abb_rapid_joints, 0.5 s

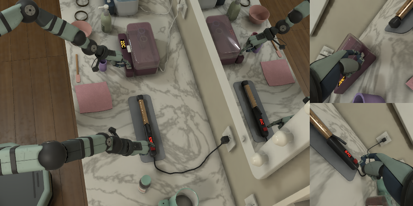R joints 102 9 29 65 19 12 -20, 697 -153 64, 18 0 -98, 98 0 18, 0, tips 28 66 79, 24 92 102, 5 33 54, -8 31 50. L joints 96 35 42 69 13 13 -48, 677 292 47, 18 0 -98, -98 0 -18, 0, tips 27 -65 79, 24 -95 101, 4 -34 54, -8 -32 49. Torso joints 730. Camera 460 -652 1461, 21 44 -87, 97 -22 12
T_ROB_R: MoveAbsJ [101.6,8.6,28.7,65.2,18.7,12.1,-20.0], vmax, fine, tool0;
T_ROB_R: g_MoveTo 0.0;
T_ROB_R: Set_thumb [27.8,66.0,79.2];
T_ROB_R: Set_index [24.1,92.3,102.3];
T_ROB_R: Set_middle [4.6,33.4,53.8];
T_ROB_R: Set_ring [-8.4,31.4,49.5];
T_ROB_L: MoveAbsJ [96.0,34.5,42.1,69.1,13.1,13.1,-48.2], vmax, fine, tool0;
T_ROB_L: g_MoveTo 0.0;
T_ROB_L: Set_thumb [27.4,-65.5,79.0];
T_ROB_L: Set_index [24.0,-94.6,100.8];
T_ROB_L: Set_middle [4.4,-33.6,53.7];
T_ROB_L: Set_ring [-8.4,-31.9,49.2];
Set_torso [730.0];

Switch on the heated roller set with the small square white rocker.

T_ROB_R: MoveAbsJ [101.8,8.6,28.7,65.5,18.8,12.2,-20.0], vmax, fine, tool0;
T_ROB_R: Set_thumb [27.5,66.0,79.3];
T_ROB_R: Set_index [23.8,91.6,102.3];
T_ROB_R: Set_middle [4.6,33.4,53.7];
T_ROB_R: Set_ring [-8.4,31.6,50.1];
T_ROB_L: MoveAbsJ [100.6,36.0,41.8,73.0,16.3,12.8,-47.6], vmax, fine, tool0;
T_ROB_L: Set_index [24.0,-91.3,102.9];
T_ROB_L: Set_middle [4.4,-33.6,53.6];
T_ROB_L: Set_ring [-8.3,-32.0,49.1];
